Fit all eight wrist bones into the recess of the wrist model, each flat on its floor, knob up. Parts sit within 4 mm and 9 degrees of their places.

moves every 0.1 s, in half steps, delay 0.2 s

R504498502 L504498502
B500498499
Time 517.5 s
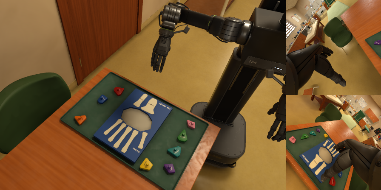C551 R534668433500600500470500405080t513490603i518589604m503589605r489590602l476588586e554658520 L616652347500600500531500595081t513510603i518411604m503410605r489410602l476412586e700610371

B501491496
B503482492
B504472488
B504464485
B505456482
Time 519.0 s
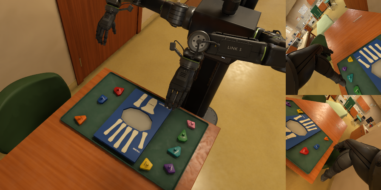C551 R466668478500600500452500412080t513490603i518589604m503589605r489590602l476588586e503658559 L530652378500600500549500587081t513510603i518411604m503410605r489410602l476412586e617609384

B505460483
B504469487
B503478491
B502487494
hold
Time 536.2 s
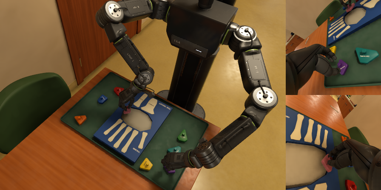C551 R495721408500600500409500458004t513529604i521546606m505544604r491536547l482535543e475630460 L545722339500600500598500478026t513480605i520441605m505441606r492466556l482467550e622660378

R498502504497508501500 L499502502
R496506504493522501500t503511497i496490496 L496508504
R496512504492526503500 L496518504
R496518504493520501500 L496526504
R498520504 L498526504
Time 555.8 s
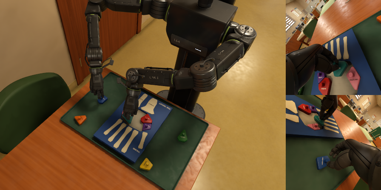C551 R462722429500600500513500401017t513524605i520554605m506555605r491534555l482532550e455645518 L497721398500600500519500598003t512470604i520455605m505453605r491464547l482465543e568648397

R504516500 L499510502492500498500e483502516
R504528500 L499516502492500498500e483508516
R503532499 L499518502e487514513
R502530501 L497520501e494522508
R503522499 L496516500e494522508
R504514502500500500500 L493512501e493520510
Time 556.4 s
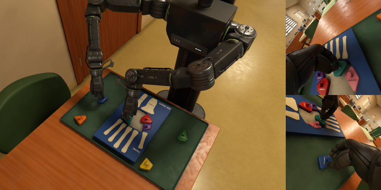C551 R462726429500600500513500401017t513524605i520554605m506555605r491534555l482532550e455646516 L497724398501600497519503598003t512470604i520455605m505453605r491464547l482465543e566650399

L492506503e493516510
R504500502 L495504502
L499506502
hold
Lt501490496i499505498
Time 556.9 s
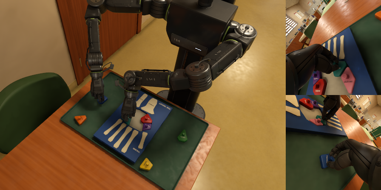C551 R462729429500600500513500401017t513524605i520554605m506555605r491534555l482532550e455646515 L495727398501600497519503598003t512470604i520455605m505453605r491464547l482465543e565653400

Lt501488496m500507497
hold
hold
L502498501
hold
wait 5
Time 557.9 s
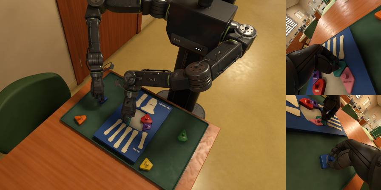C551 R462729429500600500513500401017t513524605i520554605m506555605r491534555l482532550e455647515 L495727398501600496519503598003t512470604i520456605m505453605r491464547l482465543e565653400

hold
Rt500504500i500497500m500496500 Lt501491498i499503499m500505498
Rt500506500i500495500m500495500 Lt500497499i500501499m500501499
Rm500495500 Lt500501500i500499500m500499500
Rt500506500i500495500m500494500 Lt500501500i500499500m500499500
Ri500495500m500494500 Lt500502500i500498500m500498500
Rt499501499i500495500m500499499 Lt500502500i500497500m500497500
Rt500505498i499499499m499497498 Lt500505500i500491500m500494500r500500501l500500501
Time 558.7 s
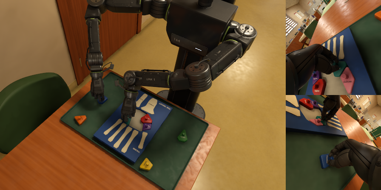C551 R462729429500600500513500401007t513529605i520549606m506549606r491534555l482532550e455647515 L495727398501600497519503598006t512472605i520455605m504451606r491464547l482465543e565653400

Rt500510497i499498499m499496498r500500499l500501500 Lt501505500r500501503
Rt501515495i499497498m499493497r500500497l501501498 Lt501502500l500502504
Rt501511497m500494498 Lm501499500r500501505l500501503
R502494501 L502494501l501501505
R502476501r500500498l500500498 L502482501r500500503e497486501
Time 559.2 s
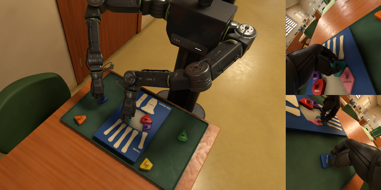C551 R462729429500600500513500401004t513531605i520548605m505549606r491534554l482533549e455647515 L495727398501600497519503598019t512477605i520446605m505445606r491465550l481466545e565653400

R504454500r500500498 L503468499l501501502e499474497
R513436495500496500500 L508452488500504500500r500500502l500500501
R530430488500492500500t500510497r500500498l500501498 L516450472500510500500
R560446474500484500500 L527460442503520499500l500500501e556488450
R589468459500476500500 L541476413503532499500
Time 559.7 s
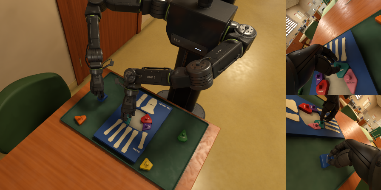C551 R463722428500600500514500401004t513531605i520548605m506549606r491534551l482533546e455645517 L495722397501600496520503598018t512476605i520446605m505445606r491466554l482467549e566650399

R621486444500466500500r500501498l500501498 L557490381503544499500r500501501
R646496436500462500500e502492396 L566494358503552499500
R650500436500460500500e508494384 L574494347502558501500
R642502439500460500500t500511496i499495498m499493497r500501499 L575494343502558501500
R619508449500466500500t500512496r500501499 L575496348504558502500
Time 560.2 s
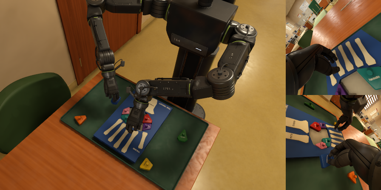C551 R484717419500600500533500406004t513531605i520548605m506549606r491535548l481535543e455642507 L504718376501600498545501589018t512476605i520446605m505445606r491466555l482467550e582646387

R593516461498474499500t500513495i498494498m499492496 L570500358504554502500
R561522476498484499500 L559506380501544503500
R533522487 L545512409501534503500
R513516495t500511496i499495498m500494497 L531518442499522502500
Rt500509497i499496499 L517520470
